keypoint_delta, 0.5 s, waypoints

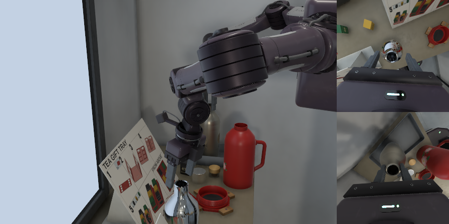R 176 499 1511, 0 100 0, 63 0 -78, 39. L 24 479 852, -16 98 13, 65 0 76, 75. Base. Camera 761, 0 33 94, 100 1 0

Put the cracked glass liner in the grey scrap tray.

R501500499485500517513500481 L503524495491500491508500510 B500500500
